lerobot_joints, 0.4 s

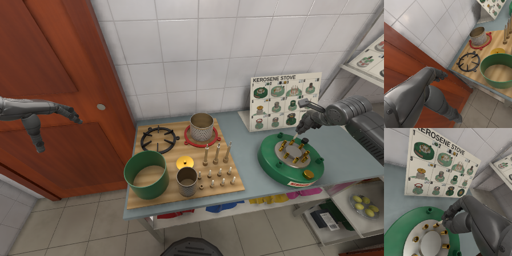R joints 52 60 -45 90 48 -71 47, 551 -419 172, 2 7 -100, 93 -37 0, 0, tips 16 41 124, 24 51 126, 7 53 126, -10 41 59, -22 40 53. L joints -1 67 39 123 83 -96 7, 333 416 313, 1 0 -100, -97 26 -1, 96, tips 15 12 123, 21 -106 124, 4 -106 125, -13 -107 122, -28 -104 102. Torso joints 387. Base. Head 5 45. Camera 72 7 631, 70 6 -71, 9 -100 0
{"right_j1.pos": 51.5, "right_j2.pos": 59.5, "right_j3.pos": -44.7, "right_j4.pos": 90.2, "right_j5.pos": 48.3, "right_j6.pos": -71.2, "right_j7.pos": 46.6, "right_grip.pos": 0, "right_thumb_x.pos": 15.6, "right_thumb_y.pos": 40.7, "right_thumb_z.pos": 124.5, "right_index_x.pos": 23.8, "right_index_y.pos": 50.6, "right_index_z.pos": 125.7, "right_middle_x.pos": 6.6, "right_middle_y.pos": 52.7, "right_middle_z.pos": 126.1, "right_ring_x.pos": -10.2, "right_ring_y.pos": 41.0, "right_ring_z.pos": 58.6, "right_little_x.pos": -21.5, "right_little_y.pos": 40.3, "right_little_z.pos": 53.1, "left_j1.pos": -1.1, "left_j2.pos": 67.3, "left_j3.pos": 38.7, "left_j4.pos": 123.1, "left_j5.pos": 82.8, "left_j6.pos": -95.9, "left_j7.pos": 6.8, "left_grip.pos": 100, "left_thumb_x.pos": 15.0, "left_thumb_y.pos": 12.0, "left_thumb_z.pos": 123.1, "left_index_x.pos": 21.1, "left_index_y.pos": -105.7, "left_index_z.pos": 124.2, "left_middle_x.pos": 4.0, "left_middle_y.pos": -106.2, "left_middle_z.pos": 125.3, "left_ring_x.pos": -12.5, "left_ring_y.pos": -106.9, "left_ring_z.pos": 121.5, "left_little_x.pos": -28.1, "left_little_y.pos": -104.4, "left_little_z.pos": 102.2, "t1.pos": 386.6, "forward.pos": 0.0, "left.pos": 0.0, "turn_left.pos": 0.0, "pan.pos": 5.0, "tilt.pos": 45.1}

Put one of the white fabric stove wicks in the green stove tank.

{"right_j1.pos": 50.7, "right_j2.pos": 59.4, "right_j3.pos": -44.8, "right_j4.pos": 90.1, "right_j5.pos": 47.6, "right_j6.pos": -70.2, "right_j7.pos": 47.0, "right_grip.pos": 0, "right_thumb_x.pos": 15.5, "right_thumb_y.pos": 47.4, "right_thumb_z.pos": 122.4, "right_index_x.pos": 22.7, "right_index_y.pos": 46.9, "right_index_z.pos": 124.4, "right_middle_x.pos": 6.3, "right_middle_y.pos": 48.7, "right_middle_z.pos": 124.3, "right_ring_x.pos": -10.5, "right_ring_y.pos": 41.3, "right_ring_z.pos": 58.5, "right_little_x.pos": -21.0, "right_little_y.pos": 40.3, "right_little_z.pos": 52.9, "left_j1.pos": -1.1, "left_j2.pos": 67.3, "left_j3.pos": 38.7, "left_j4.pos": 123.1, "left_j5.pos": 82.8, "left_j6.pos": -95.9, "left_j7.pos": 6.8, "left_grip.pos": 100, "left_thumb_x.pos": 15.0, "left_thumb_y.pos": 12.0, "left_thumb_z.pos": 123.1, "left_index_x.pos": 21.1, "left_index_y.pos": -105.6, "left_index_z.pos": 124.2, "left_middle_x.pos": 4.0, "left_middle_y.pos": -106.2, "left_middle_z.pos": 125.3, "left_ring_x.pos": -12.6, "left_ring_y.pos": -106.9, "left_ring_z.pos": 121.5, "left_little_x.pos": -28.2, "left_little_y.pos": -104.4, "left_little_z.pos": 102.2, "t1.pos": 386.7, "forward.pos": 0.0, "left.pos": 0.0, "turn_left.pos": 0.0, "pan.pos": 5.0, "tilt.pos": 45.1}
